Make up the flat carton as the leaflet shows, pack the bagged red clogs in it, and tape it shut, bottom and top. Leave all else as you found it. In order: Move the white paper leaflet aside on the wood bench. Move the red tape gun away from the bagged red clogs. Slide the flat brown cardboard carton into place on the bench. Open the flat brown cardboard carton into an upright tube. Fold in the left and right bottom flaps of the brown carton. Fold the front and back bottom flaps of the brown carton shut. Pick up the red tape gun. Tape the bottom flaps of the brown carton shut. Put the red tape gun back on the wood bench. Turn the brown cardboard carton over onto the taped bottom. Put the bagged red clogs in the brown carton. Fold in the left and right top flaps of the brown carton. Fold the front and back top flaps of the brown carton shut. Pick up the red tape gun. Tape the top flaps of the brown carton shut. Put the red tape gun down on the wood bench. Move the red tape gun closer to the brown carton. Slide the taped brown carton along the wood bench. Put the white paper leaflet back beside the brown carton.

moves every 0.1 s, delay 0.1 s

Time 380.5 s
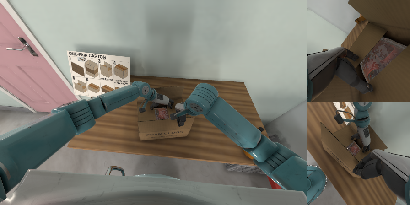C554 R530628315506594466485534593000t515549622i522546624m507550625e587597268 L511656355499598518400501491096t517507622i521394624m504394625e441584298 E504554

R498514517502500501500
R498516516503500500500
R499518514504500500500
R499519512505500501500
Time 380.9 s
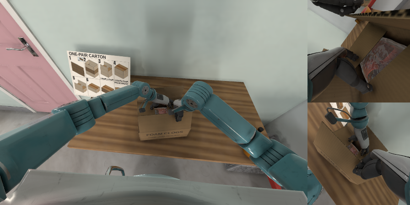C554 R529632322506595470484531594000t515549622i522546624m507550625e585597270 L511656355499598518400501491096t517507622i521394624m504394625e441584298 E504554

R499519509505500501500
R500514505503500501500
hold
hold
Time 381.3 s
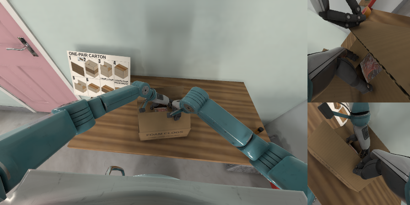C554 R528638326505597476484524596000t515549622i522546624m507550625e585598268 L511656355499598518400501491096t517507622i521394624m504394625e441584298 E504554

R501502500500500500500
hold
Lm501499500
hold
